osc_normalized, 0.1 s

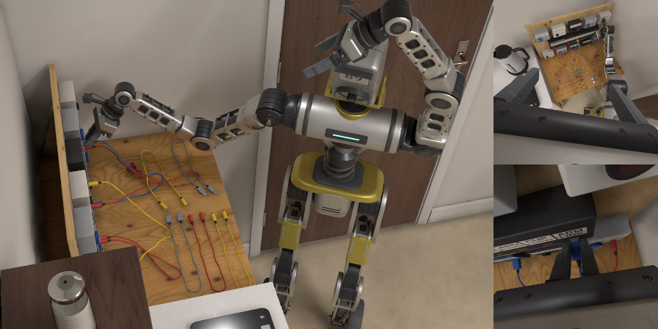R 121 -790 159, 29 -53 -79, -87 -49 0, 16. L 273 -102 735, 4 -75 -67, -99 6 -12, 110. Base. Camera 1516 1 1646, -69 -14 -71, -24 97 5

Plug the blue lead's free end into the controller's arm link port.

[0.015, -0.028, 0.000, 0.000, 0.000, 0.000, 1.00, 0.000, 0.000, 0.000, 0.000, 0.000, 0.000, -1.00, 0.000, 0.000, 0.000]
